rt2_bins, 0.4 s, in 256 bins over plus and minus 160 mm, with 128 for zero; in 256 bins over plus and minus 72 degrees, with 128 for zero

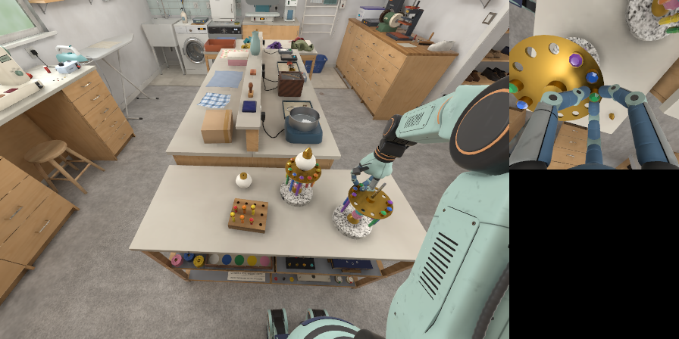R 456 -201 194, 0 1 -100, 99 -15 0, 15, tips 0 -15 146, 14 8 146, -13 7 147. Base. Camera 51 210 742, 66 0 -75, 0 -100 0

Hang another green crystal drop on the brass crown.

0 128 133 142 128 128 127 217 128 123 129 133 132 130 123 131 129 128 128 128
